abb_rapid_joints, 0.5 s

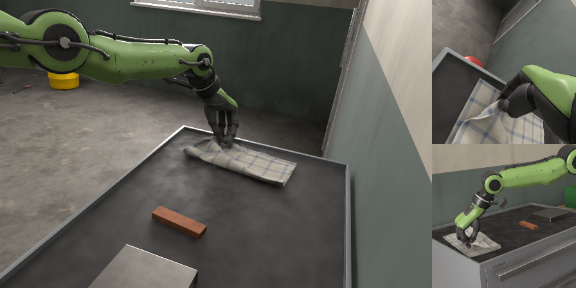R joints 71 27 12 -53 -12, 677 -515 27, -19 -22 -96, 95 -29 -13, 0, tips 15 50 121, 23 58 127, 3 53 125, -12 47 122. Torso joints 774. Camera -32 -738 391, 85 28 -46, 35 -93 8
MoveAbsJ [70.6,27.4,12.4,-53.4,-12.5], vmax, fine, tool0;
g_MoveTo 0.0;
Set_thumb [15.0,50.3,120.8];
Set_index [22.7,58.3,127.0];
Set_middle [2.9,52.7,125.5];
Set_ring [-12.2,47.1,121.8];
Set_torso [773.7];

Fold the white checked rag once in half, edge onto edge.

MoveAbsJ [70.7,27.4,12.4,-53.4,-12.5], vmax, fine, tool0;
g_MoveTo 45.1;
Set_thumb [15.1,15.4,124.3];
Set_index [20.7,77.2,125.4];
Set_middle [4.0,75.3,124.8];
Set_ring [-12.7,73.1,121.9];
